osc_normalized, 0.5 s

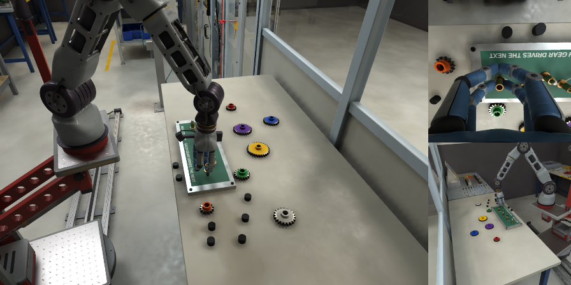R 613 -302 911, -10 2 -99, 21 98 0, 0, tips 19 -7 144, 18 5 143, -18 13 146, -18 -14 146. Base. Camera 358 -970 1548, 33 73 -60, 91 -41 0

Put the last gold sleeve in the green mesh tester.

[0.000, -0.002, -0.116, 0.000, 0.000, 0.000, 1.00, 0.000, 0.000, 0.000, 0.000, 0.000, 0.000, 0.000, 0.000, 0.000, 0.000, 0.000, 0.000, 0.000, 0.000, 0.000]
